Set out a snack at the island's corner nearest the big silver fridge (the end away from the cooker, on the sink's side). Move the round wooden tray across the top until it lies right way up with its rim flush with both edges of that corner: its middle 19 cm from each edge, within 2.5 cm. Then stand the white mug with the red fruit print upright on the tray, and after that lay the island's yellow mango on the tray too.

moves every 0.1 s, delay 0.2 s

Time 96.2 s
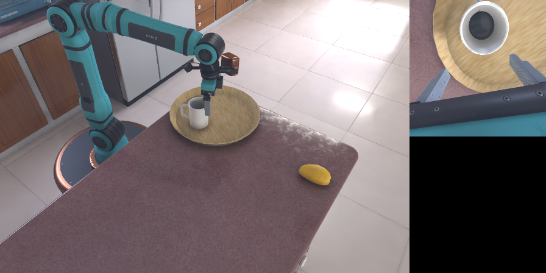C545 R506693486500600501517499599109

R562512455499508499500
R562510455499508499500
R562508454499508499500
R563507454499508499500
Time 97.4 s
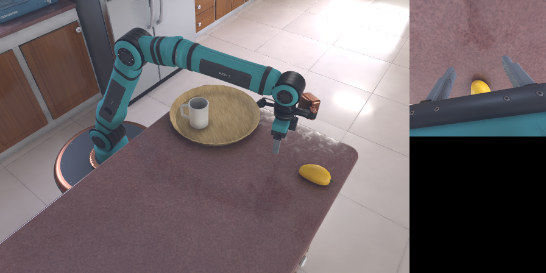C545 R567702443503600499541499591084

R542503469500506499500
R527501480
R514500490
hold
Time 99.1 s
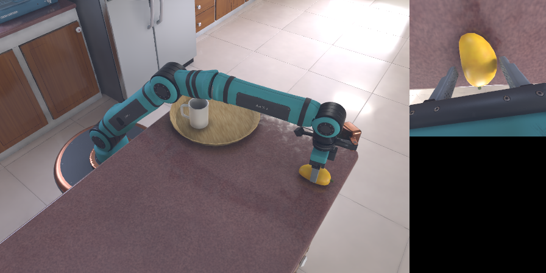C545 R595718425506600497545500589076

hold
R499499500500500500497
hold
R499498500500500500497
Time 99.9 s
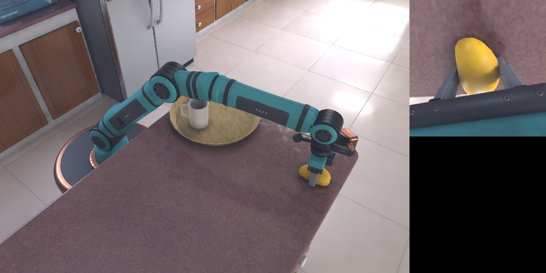C545 R595723425506600497544500590064

hold
R496483500500500500497
R493467502500500500496
R486454505500500499508
R482452509
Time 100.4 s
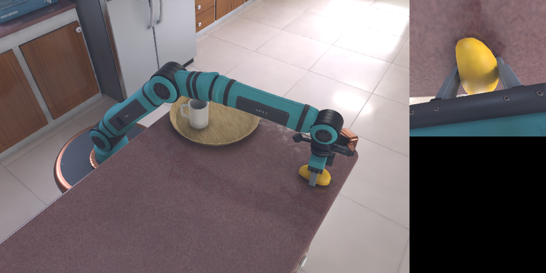C545 R595723425506600497544500590061

R484464508
R490478505
hold
hold
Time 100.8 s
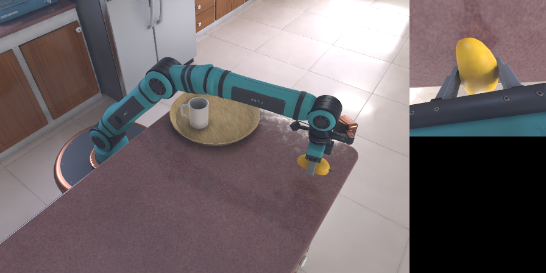C545 R591710427507600497544500590061

hold
hold
hold
hold
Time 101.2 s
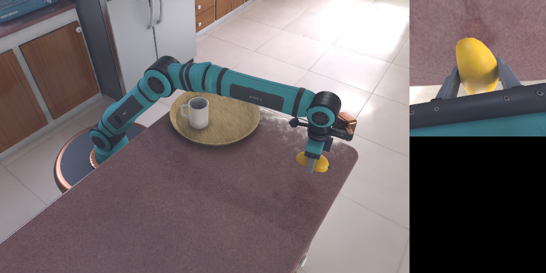C545 R590708427507600497544500590061

R487498513
R475498527
R462497543
R455498552
R451499556
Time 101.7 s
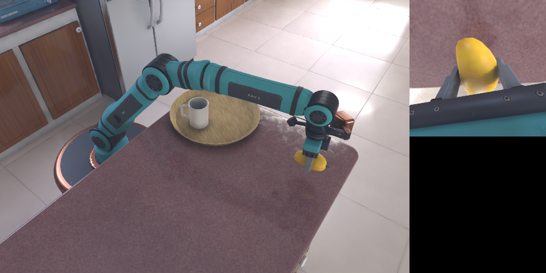C545 R587708430507600497544500590061

R450499558
R450498560
R451498560
R450498560
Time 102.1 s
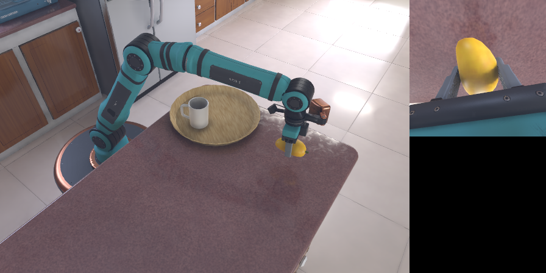C545 R573708446507600497544500590061

R450498559
R449497559
R448497559
R448496560
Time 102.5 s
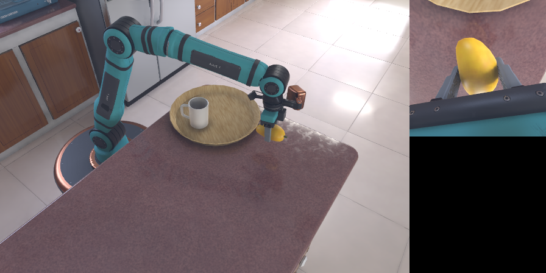C545 R558709465507600497544500590061

R448497560
R449500560
R452507557
R461520546
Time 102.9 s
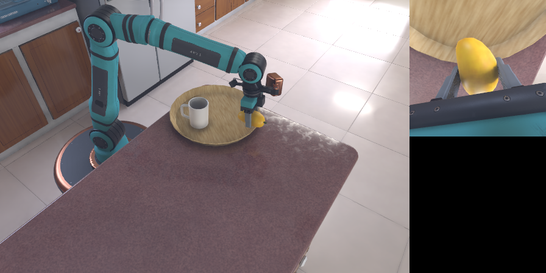C545 R542708483507600497544500590061

R470532533
R482536519
R490532509
R495520504
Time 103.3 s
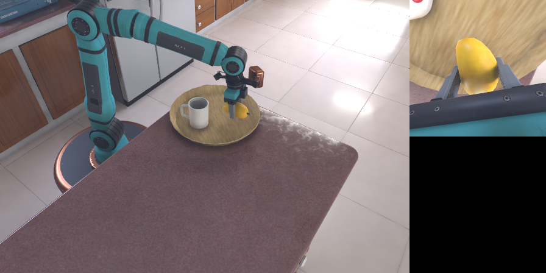C545 R529713499507600497544500590061

R497510501
hold
hold
hold
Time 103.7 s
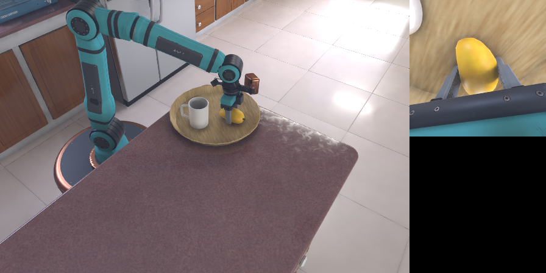C545 R527722501507600497544500590061

R499500500500500500525
hold
hold
hold
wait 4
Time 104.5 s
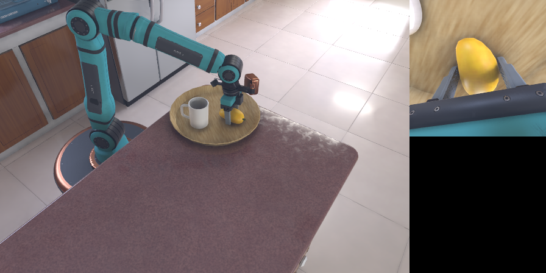C545 R527722501507600497544500590080

R499491500
R498477500500500501500
R498460501501500502500
R497446501501500503500
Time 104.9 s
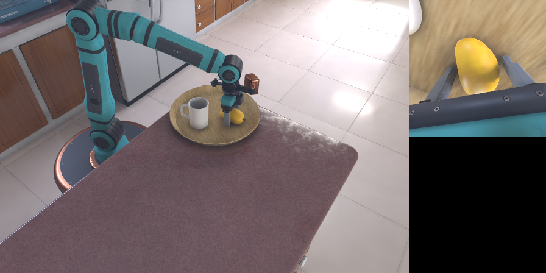C545 R527722501507600497544500590086

R496437500502500503524
R496433499502500504500
R497436499
R497444500502500503500
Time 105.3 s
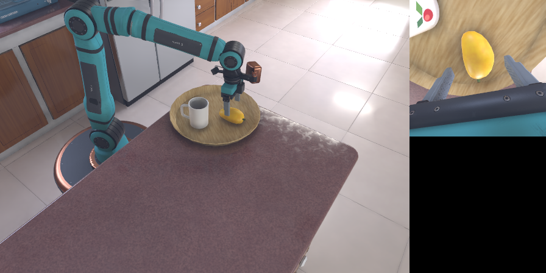C545 R526706501504600498544500590103

R498458500
R498474500501500502500
hold
hold
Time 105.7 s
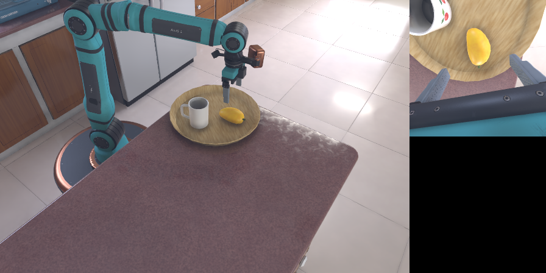C545 R526689501501600500544499590110

hold
hold
hold
hold
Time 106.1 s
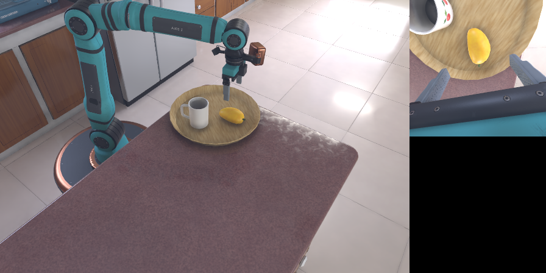C545 R526687501500600500544500590110

hold
hold
hold
hold
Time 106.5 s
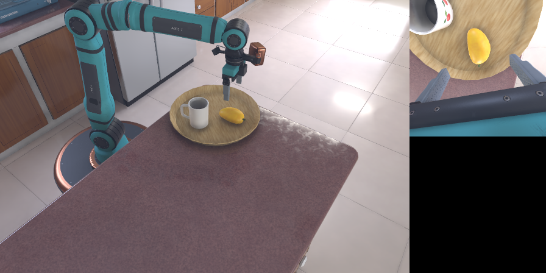C545 R526687501500600500544500590110

hold
